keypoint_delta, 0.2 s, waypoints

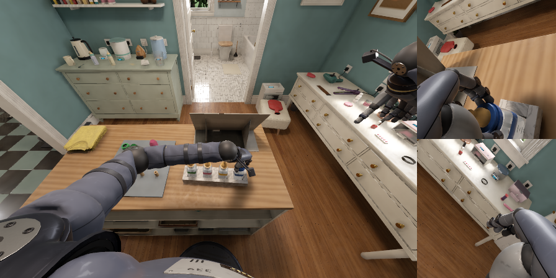R 556 300 371, 0 100 0, 97 0 23, 96, tips 15 -12 123, 21 106 124, 4 106 125, -13 107 122, -28 104 102. L 157 582 349, 1 100 0, -78 1 -62, 39, tips 16 -19 124, 23 -71 125, 6 -74 125, -10 -40 61, -21 -39 55. Base. Camera 705, 0 74 67, 100 0 0

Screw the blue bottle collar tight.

R500500500t500500500 L498500501506501523500500474t500484497i499508498m500510497r500500498l500500499 B500500500
